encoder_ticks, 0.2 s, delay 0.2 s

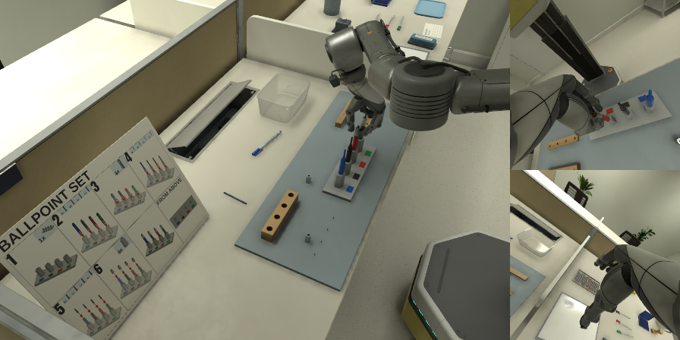R joints 63 76 -30 103 -105 89 -142, 605 -319 417, 0 0 -100, 100 0 0, 104, tips 9 -10 133, 25 112 135, 7 113 135, -11 113 131. L joints 75 48 -76 98 111 -89 -106, 572 171 136, 15 4 -99, 97 18 16, 13, tips 16 -35 134, 26 -63 135, 6 -65 135, -11 -46 61. Torso joints 715. Base. Camera 394 1125 865, 33 -65 -69, -89 -46 1
2765,2916,1710,3224,850,3056,427,104,9,-10,133,25,112,135,7,113,135,-11,113,131,2896,2592,1178,3164,3314,1030,841,13,16,-35,134,26,-63,135,6,-65,135,-11,-46,61,715,0,0,2048

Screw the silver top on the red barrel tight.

2764,2916,1709,3224,850,3055,427,104,9,-10,133,25,112,135,7,113,135,-11,113,131,2855,2705,1185,3262,3277,1323,1377,21,15,-31,134,26,-69,135,6,-69,135,-11,-43,71,716,0,0,2048
